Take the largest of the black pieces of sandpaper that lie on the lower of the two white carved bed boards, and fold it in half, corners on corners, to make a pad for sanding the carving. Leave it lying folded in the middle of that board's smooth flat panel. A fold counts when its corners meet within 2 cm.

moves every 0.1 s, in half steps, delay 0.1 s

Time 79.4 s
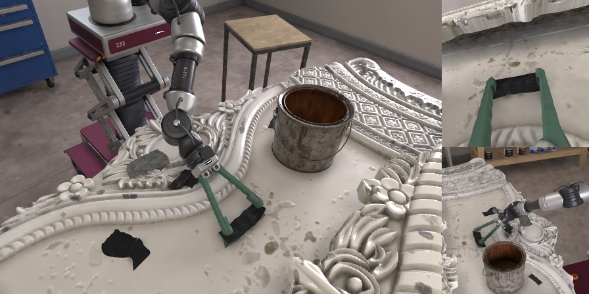C543 R520658356562548439429501429092e473580474

hold
R498502505
R499508503
R499510503
R497510504
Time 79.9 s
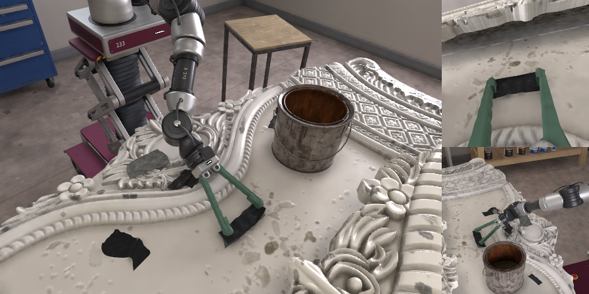C543 R520659356562549439429501429092e473581473

R498510505
R497510504
R497508504
R498508505
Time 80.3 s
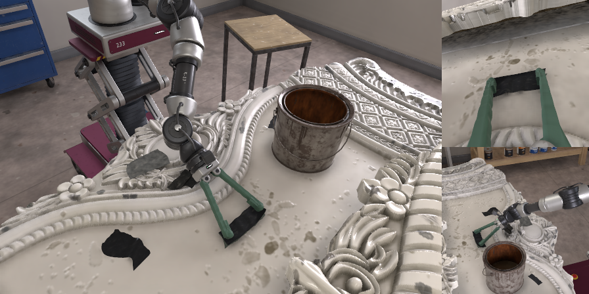C543 R520662355562549439429501429092e472583473

R498510505
R496510506
R496498506
hold
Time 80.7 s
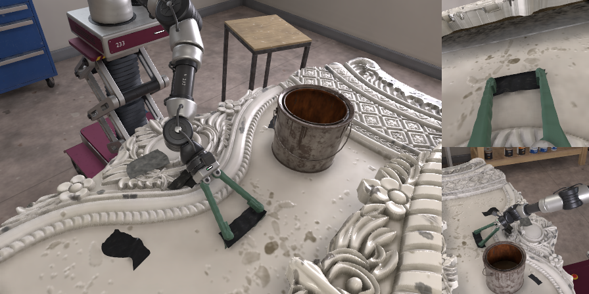C543 R520662355563548438429501429093e472584473

hold
hold
hold
hold
R496500506
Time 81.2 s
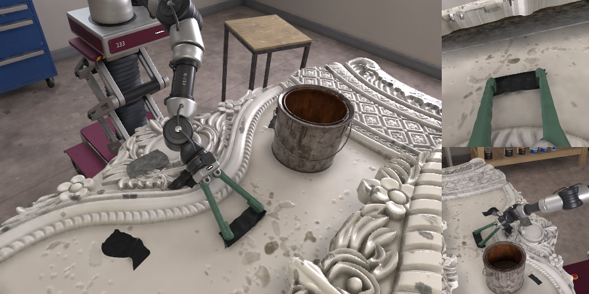C543 R520662355562548439429501429093e472584473

R496504506
R496506506
R496510506
hold
R496510506503500501500
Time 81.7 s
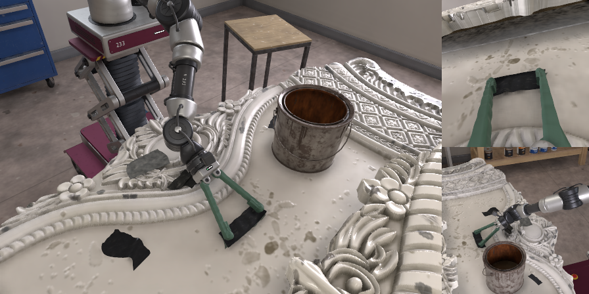C543 R520662355563548438429501429093e472584473

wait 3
R496512506
hold
hold
R496514506501500502495
hold
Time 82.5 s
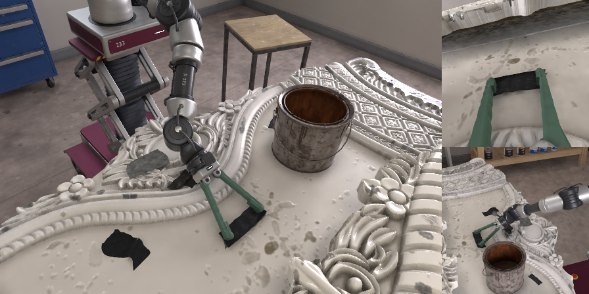C543 R520662355562548438429501429093e472584473

R496514506503500501495
R494514505
R494514505501500502493
hold
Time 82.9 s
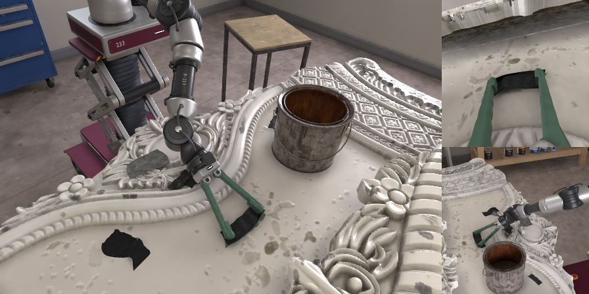C543 R520662355562548438429501429085e472584473

hold
hold
R494514505503500501492
hold
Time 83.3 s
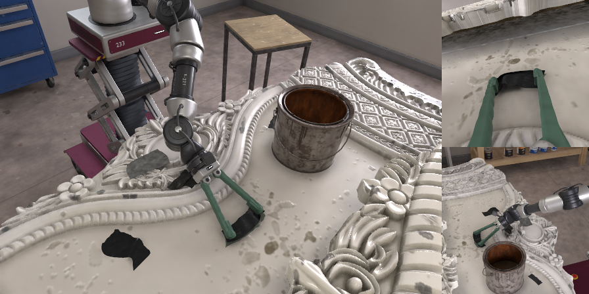C543 R520662355563548438429501429077e472584473

hold
hold
R496514506503500501493
hold
hold
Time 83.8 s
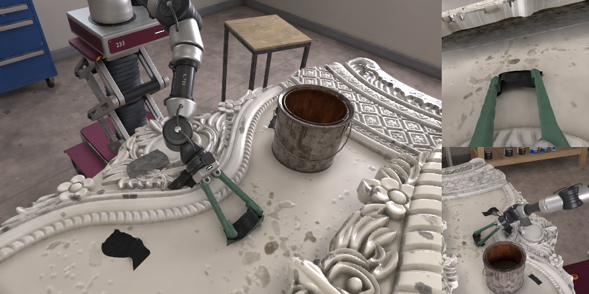C543 R520662355563547438429501429070e472584473

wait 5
R495514507501500502506
hold
R496512506
hold
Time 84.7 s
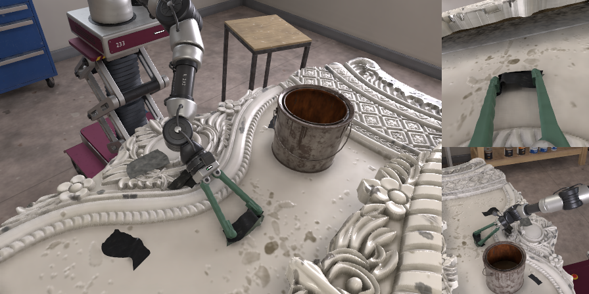C543 R520662355563547438429501429076e472584473

R496512506504500503506
hold
hold
hold
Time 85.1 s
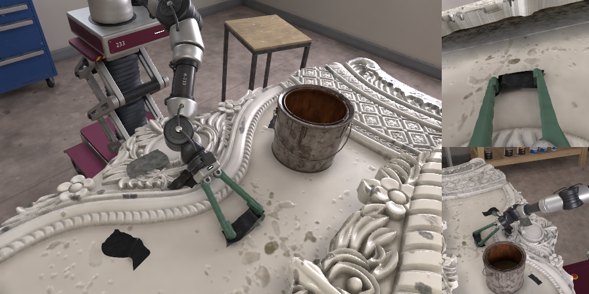C543 R521662355562548438429501429082e472584473

R495510507
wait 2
R496496504500500500500
R494492505
R495478507
R494464510501500502514
